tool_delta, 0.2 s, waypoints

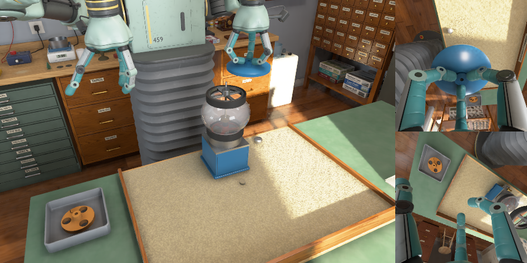R -185 257 595, 0 100 0, 92 0 39, 82, tips 0 -101 137, 20 12 146, -20 11 146. L 130 274 756, 0 100 0, 70 0 -71, 22, tips 0 20 132, 16 -9 131, -16 -9 131. Base. Camera 1393, -2 55 84, 100 3 0

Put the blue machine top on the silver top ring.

R500500500500500500499t500500500i500500500m500499499 L447480510500500486485t500492495i488506492m511507492 B500500500
